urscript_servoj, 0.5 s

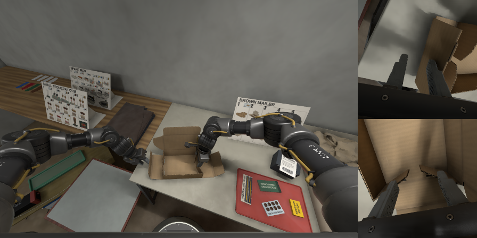R joints 67 17 -104 83 -60 -17 59, 479 -112 878, 1 11 -99, 100 7 2, 65. L joints 60 38 -99 90 -45 -9 136, 463 198 869, 2 -36 -93, 5 -93 36, 32. Torso joints 924. Base. Head 0 48. Camera 127 1 1618, 67 0 -74, 0 -100 0
servoj([1.1688, 0.3047, -1.8237, 1.4553, -1.0443, -0.3014, 1.0229]) # right
rq_move(105) # right
servoj([1.0490, 0.6617, -1.7314, 1.5699, -0.7872, -0.1607, 2.3786]) # left
rq_move(180) # left
set_torso([0.924])
set_base([0.000, 0.000, 0.0000])
set_head([-0.0002, 0.8372])

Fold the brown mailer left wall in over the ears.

servoj([1.1584, 0.2987, -1.8282, 1.4324, -1.0344, -0.2928, 1.0083]) # right
rq_move(106) # right
servoj([1.0515, 0.5749, -1.7002, 1.5845, -0.7852, -0.1752, 2.4548]) # left
rq_move(102) # left
set_torso([0.925])
set_base([0.000, 0.000, 0.0001])
